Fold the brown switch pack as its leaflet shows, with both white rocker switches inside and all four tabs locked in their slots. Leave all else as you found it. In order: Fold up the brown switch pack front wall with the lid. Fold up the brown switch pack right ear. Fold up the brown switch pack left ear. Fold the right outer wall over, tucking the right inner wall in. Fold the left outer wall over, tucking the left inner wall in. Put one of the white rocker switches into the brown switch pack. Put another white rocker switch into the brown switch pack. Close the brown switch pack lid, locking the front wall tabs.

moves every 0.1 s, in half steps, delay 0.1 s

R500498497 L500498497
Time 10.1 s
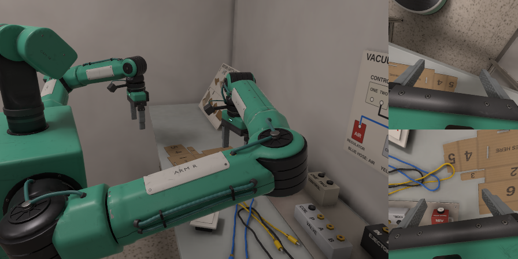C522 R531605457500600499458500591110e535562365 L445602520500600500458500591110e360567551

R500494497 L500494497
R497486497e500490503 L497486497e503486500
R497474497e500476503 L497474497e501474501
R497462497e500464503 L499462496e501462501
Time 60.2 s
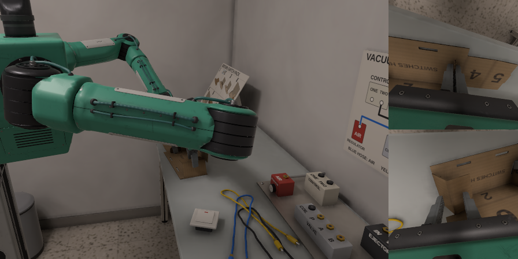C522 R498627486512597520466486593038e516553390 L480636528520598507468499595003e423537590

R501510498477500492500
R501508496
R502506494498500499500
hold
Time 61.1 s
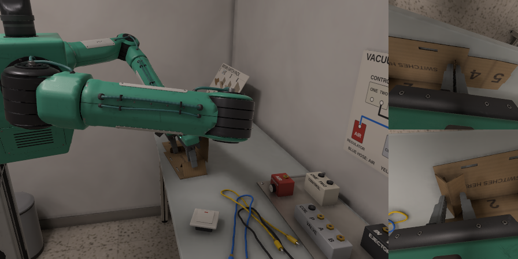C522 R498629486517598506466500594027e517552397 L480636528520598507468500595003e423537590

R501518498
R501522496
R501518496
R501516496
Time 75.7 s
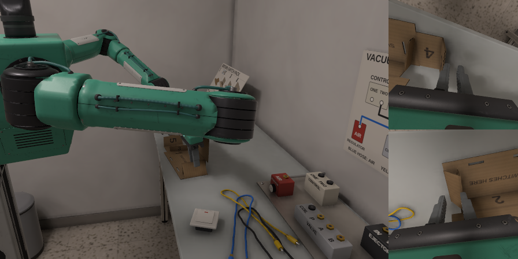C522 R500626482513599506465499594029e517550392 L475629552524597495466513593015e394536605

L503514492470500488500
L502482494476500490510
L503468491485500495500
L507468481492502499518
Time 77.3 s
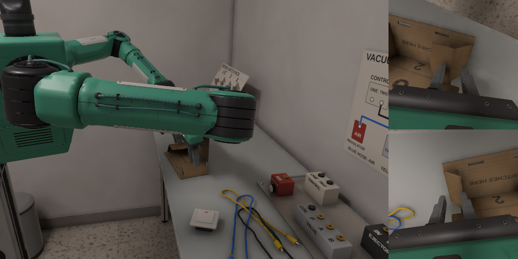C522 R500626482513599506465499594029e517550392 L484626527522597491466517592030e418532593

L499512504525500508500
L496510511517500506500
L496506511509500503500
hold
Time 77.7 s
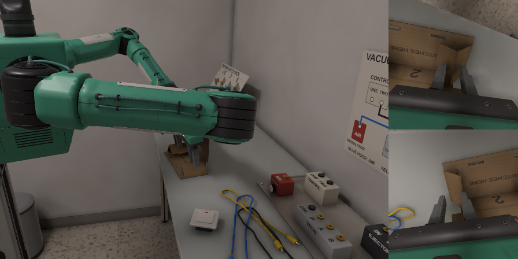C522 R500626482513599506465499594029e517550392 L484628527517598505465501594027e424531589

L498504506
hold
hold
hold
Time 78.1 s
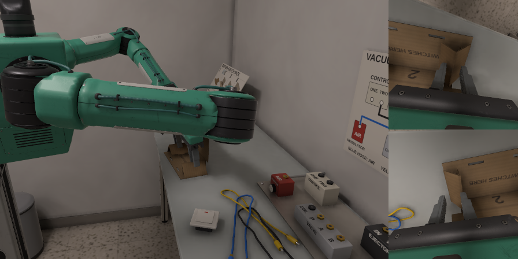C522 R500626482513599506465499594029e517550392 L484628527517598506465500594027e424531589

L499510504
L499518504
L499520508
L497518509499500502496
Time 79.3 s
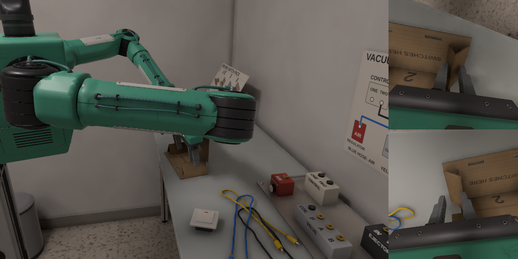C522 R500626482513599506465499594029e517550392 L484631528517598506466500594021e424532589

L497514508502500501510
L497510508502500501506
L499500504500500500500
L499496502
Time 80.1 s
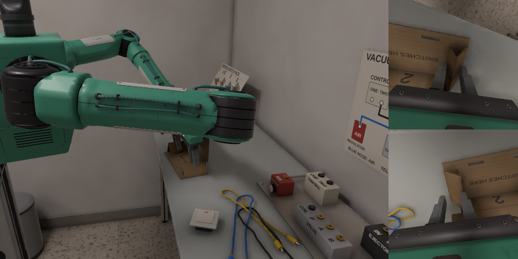C522 R500626482513599506465499594029e517550392 L483632529516598506466500594026e424532589

hold
L500502500
L500502500500500500494
hold
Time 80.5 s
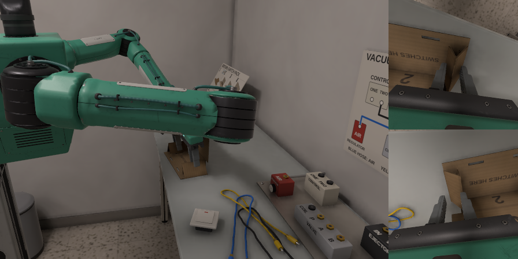C522 R500626482513599506465499594029e517550392 L483632529516598507466499594024e425532589

hold
L501502498498500499495
hold
hold
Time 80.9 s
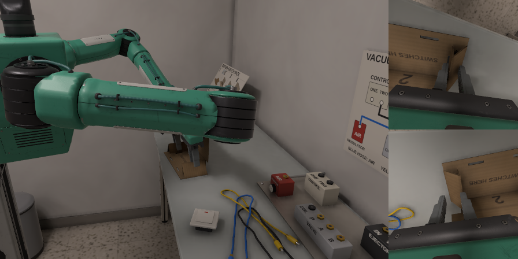C522 R500626482513599506465499594029e517550392 L483632529516598507466499594019e424532589

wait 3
L501502496498500499503
hold
hold
L501502498498500499497
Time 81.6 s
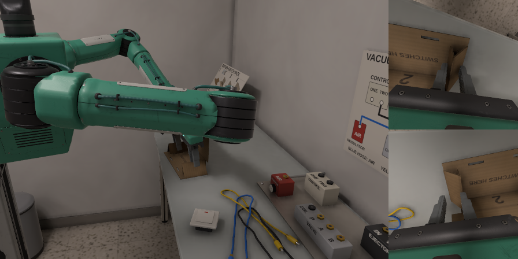C522 R500626482513599506465499594029e517550392 L483632529516599507466499594024e425532589

hold
hold
hold
hold
L501502496504500499500
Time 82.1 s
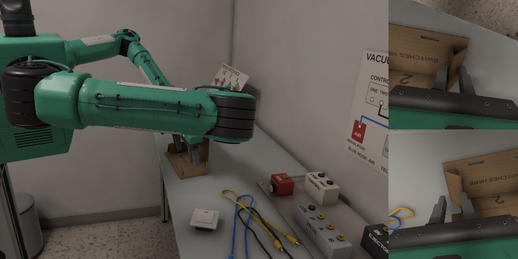C522 R500626482513599506465499594029e517550392 L483632529516599507466499594022e424532589

L501504496508500501500
L501504496509500503500
L501504496509498503500
hold
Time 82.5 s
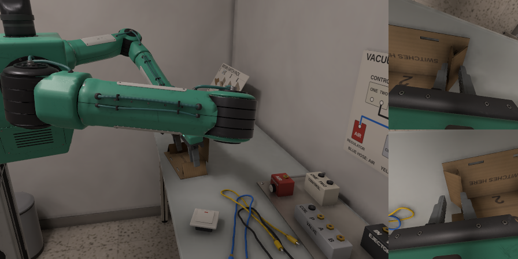C522 R500626482513599506465499594029e517550392 L483633529514598513466493594022e428531586

hold
hold
L502504494500502500500
L503504492500502500504
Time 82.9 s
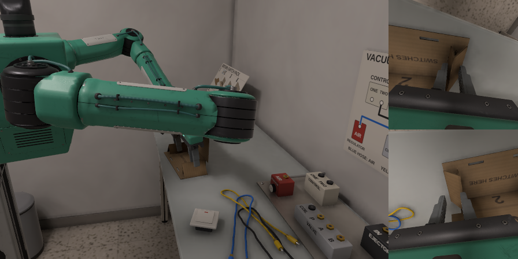C522 R500626482513599506465499594028e517550392 L483633529513598516465490593022e429531585

L503506491498500499500
L502504494494500498500
L501494498487500495500
L499480502481500493500
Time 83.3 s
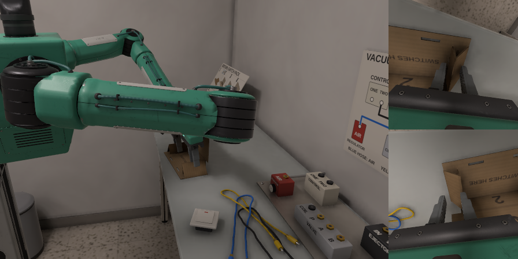C522 R500626482513599506465499594029e517550392 L484633528514598512465493594027e428532586

L497450501
L496430505494500498503e472458514
L497450509497500503500e480468510
L494486517496500505500
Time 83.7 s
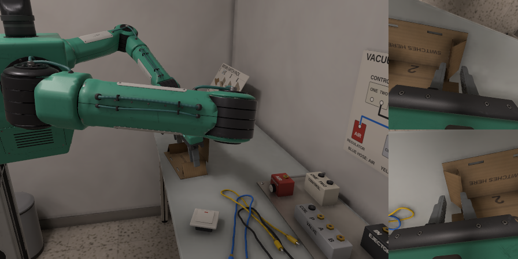C522 R500626482513599506465499594029e517550391 L483622529515599506465500594029e421526590

L495514513498500506500
L497524508
L498526499
L498522499
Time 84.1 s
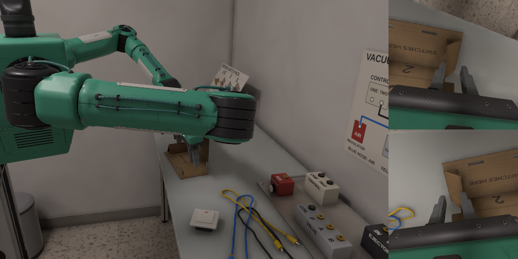C522 R500626482513599506465499594029e517550391 L483625531513599505466500594029e421529591

L497518501
hold
hold
R501510498 L497510503
R500484494 L496488507
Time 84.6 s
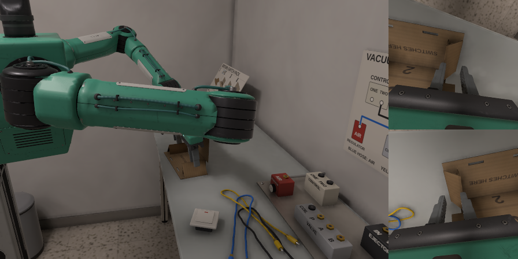C522 R500626482513599506465499594029e517550392 L483625531514599504466501594029e421529591

R500458483499504497512 L494462517e485476506
R501456448503514497500 L487452544e459470522
R500474409505522498524 L477460573e435476535
R502492389505526498500 L471476590e422492541
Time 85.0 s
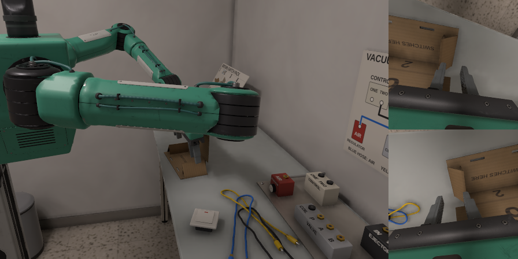C522 R501620475514599506472498596051e516546380 L481619538513599505465500594029e412524596

R505498387506528496511 L474484595e424500537
R507502388508528496500 L477488598e425504533
R507504388507528498512 L478488596e430500527
R507502388507528498500 L479488579
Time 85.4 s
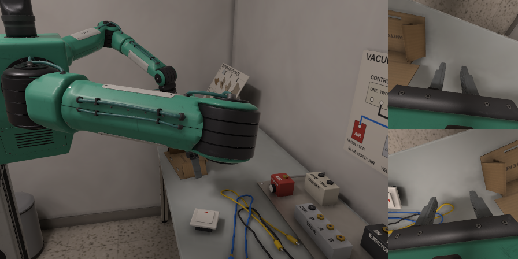C522 R502619451518598508491493599074e507546353 L476616559513599505466500594029e395524603

R505502387505526498512 L482490559
R505502387505526498500e425492387 L489494532
R505502392506526496507 L496498511
R506500409505524498500
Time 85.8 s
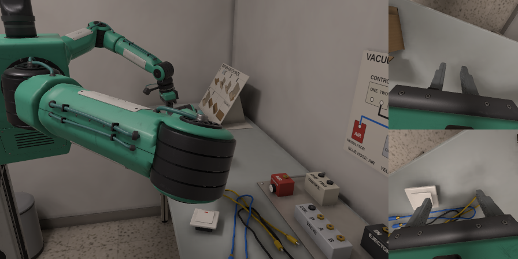C522 R503620427522597509511489599095e491545329 L473614569513599505466500594029e389525605

R503502429504518499500
R501500460503510499500
hold
hold
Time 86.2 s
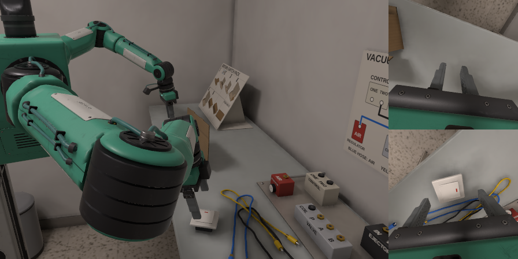C522 R504620414524597509522485596096e481545320 L473614569513599505465500594029e389525605

hold
L498498499
hold
L496496499
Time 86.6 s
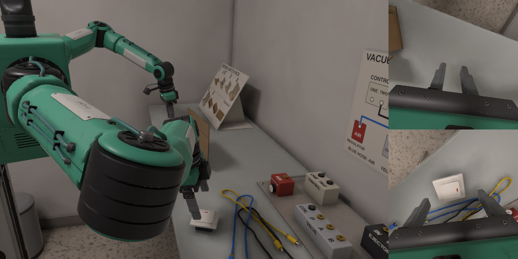C522 R504620415524597509522486597096e481545320 L473614569513599505465500594029e389524605

hold
R496498501
hold
hold
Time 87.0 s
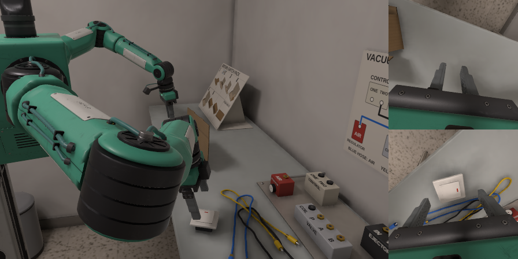C522 R504620415524597509522486597096e481545320 L473614569513599505465500594029e389524605

R498500499
R501512496500500500495
R509534492500498500500
R513550494
R511552498500498500500
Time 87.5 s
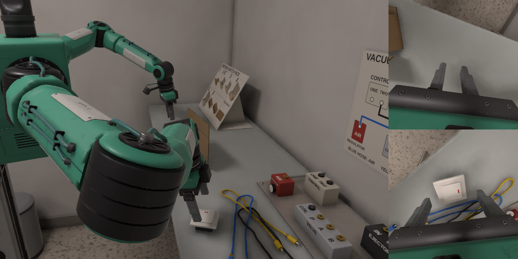C522 R505625414524597509521486597091e482547320 L473614569513599505465500594029e389524605

R508542501
R506532502
R504518501
R500506500
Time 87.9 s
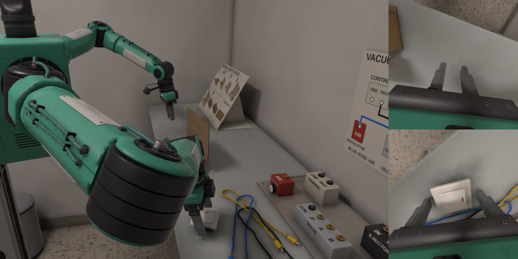C522 R507634414523597509521486597091e484549322 L473614569513599505465500594029e389524605

hold
R498498499500500500474
hold
hold
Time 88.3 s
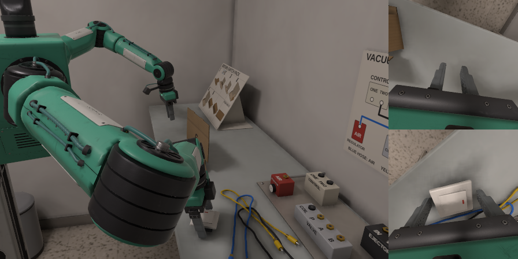C522 R507634414523597509521486597078e484549322 L473614569513599505465500594029e389524605

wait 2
R497498501500500500493
hold
R498498499500500500504
hold
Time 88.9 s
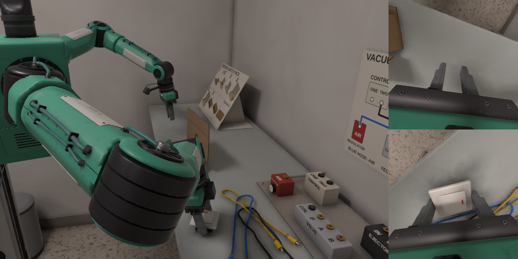C522 R507634414523597509521486597070e484549322 L473614569513599505465500594029e389524605

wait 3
R498466499
R497434503
R492420523500508500500e514478509
R487428544501516498500e540480537
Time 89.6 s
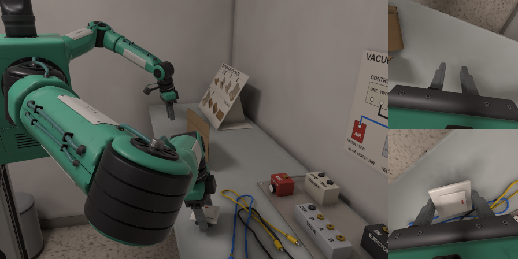C522 R507625414523597509521486597070e484546322 L473614569513599505465499594029e389525605

R481454574501526498500
R478484596500534500500
R474500605500538500500
R474498607503538499500
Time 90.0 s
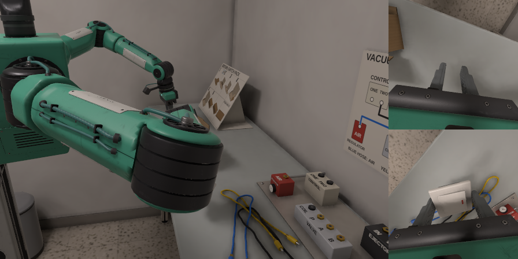C522 R503618431525597504541486590070e501547342 L473614569513599505465499594029e389524605

R472496607503538499500
R471498604503538499500e558518640
R472498605503536499500e544512644 L496498499
R472498605503538499500
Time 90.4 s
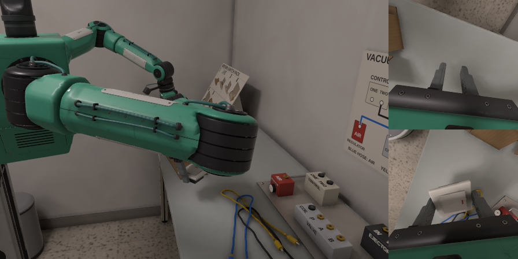C522 R498618454526597497564485575070e514551372 L473614569513599505465499594029e389525605

R474496605503538499500
R473498603503538499500
R471498602503538499500
R473498603503536499500
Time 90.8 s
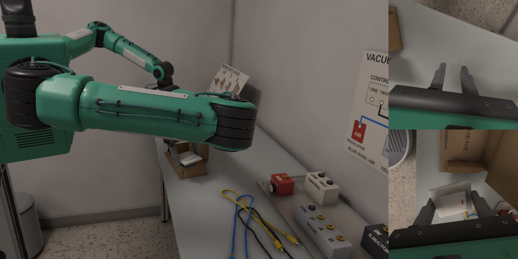C522 R493618477525596491583484554070e516555401 L473614570513599505465500594029e388524605

R476498587503530499500
R482498566503524499500
R488498534503514499500
hold
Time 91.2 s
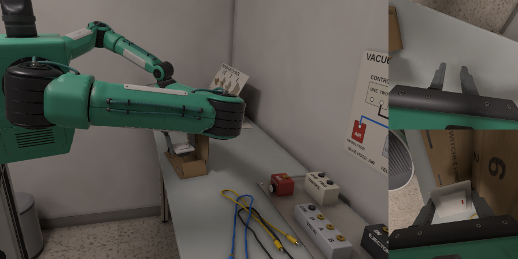C522 R489618494523596486592483535070e514558417 L473614570513599505465500594029e388524605

hold
hold
hold
hold
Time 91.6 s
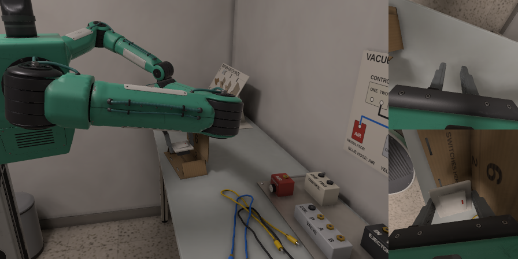C522 R489618494524596487592482534070e514558417 L473614569513599505465500594029e388524605

R501498498
R501498496
R501498496
hold
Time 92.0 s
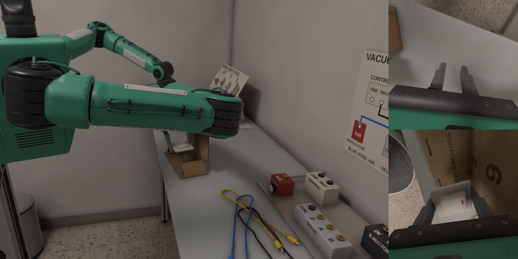C522 R489618494524596487592482534070e514558417 L473614570513599505465500594029e388524605

hold
R504518499
R510538501
R512550502
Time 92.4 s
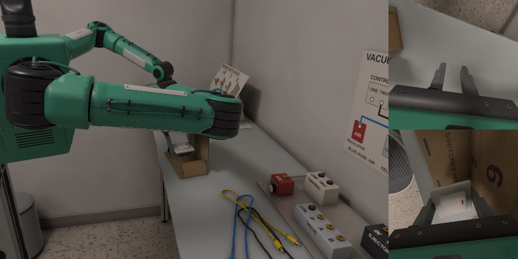C522 R490622495523596487592482534070e513560417 L473614570513599505465500594029e388524605

R514548503500500500500
R512542502
R508532501
R504522501
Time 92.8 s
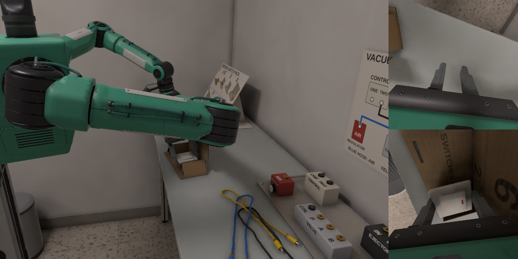C522 R493631496523596486592483534070e512564417 L473614570513599505465500594029e388524605

R503514499500500500510
R501506498
hold
hold
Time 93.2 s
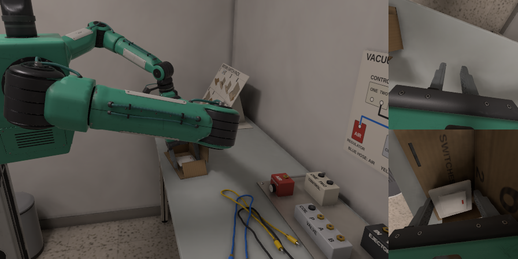C522 R493634496523596486592483535080e512565418 L473614570513599505465500594029e388524605

R499496497
R497486497
R491470495
R486440491
R484418486
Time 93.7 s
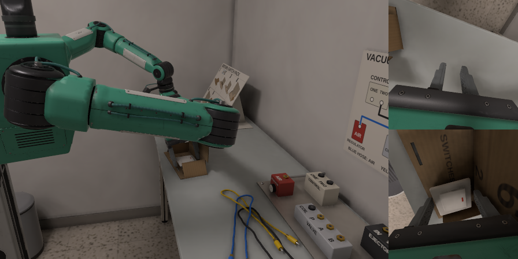C522 R492629495523596486592483534080e513562417 L473614570513599505465500594029e388524605

R495430465502500501500
R513458439502500501503
R527472416502500501500
R531470403501502503503
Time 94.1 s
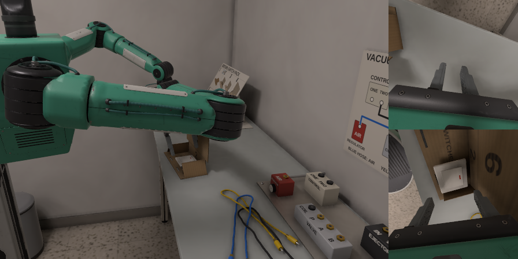C522 R493617487523596487592482534083e516556405 L473614570513599505465500594029e389524605

R531466398503502503500
R530466400
R530466400502500501500
R530466400502500501503
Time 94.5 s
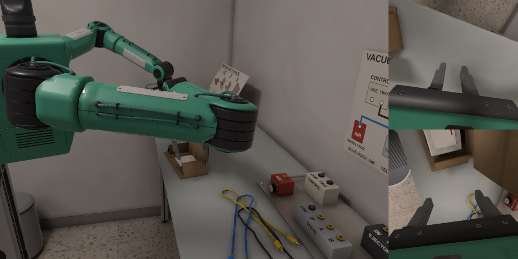C522 R499610466522597490593483533084e515551380 L473614569513599505465500594029e388525605

R531466398501500503500
R533468399501500503500
R533466399e458472388
R530466400502500501503
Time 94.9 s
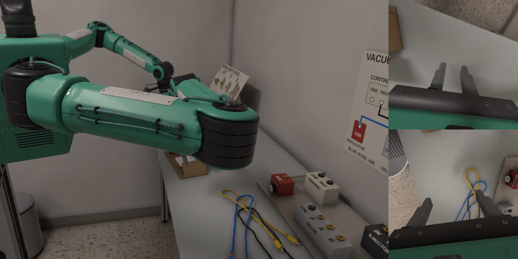C522 R506603444520598491593483533087e508546354 L473614569513599505465500594029e388524605

R530466400504502501500
R530468400
R530466400502500501500
R529466402
